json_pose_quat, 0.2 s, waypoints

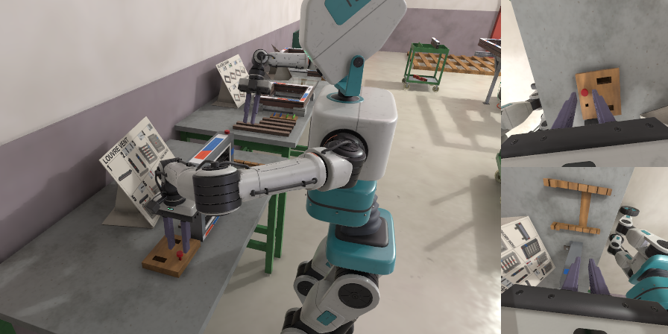R 441 -293 281, 1 48 -88, -100 1 0, 20. L 475 277 78, 0 0 -100, 100 -1 0, 38. Base. Camera 47 966 772, 26 -84 -47, -95 -30 2
{"right": {"position": [0.441, -0.293, 0.281], "rotation": [0.177, -0.683, 0.688, 0.173], "gripper": 0.020}, "left": {"position": [0.475, 0.277, 0.078], "rotation": [0.001, 0.710, 0.704, 0.001], "gripper": 0.038}, "base": [0.000, 0.000, 0.000]}

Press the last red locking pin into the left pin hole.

{"left": {"position": [0.475, 0.277, 0.075], "rotation": [0.002, 0.710, 0.704, 0.001]}}
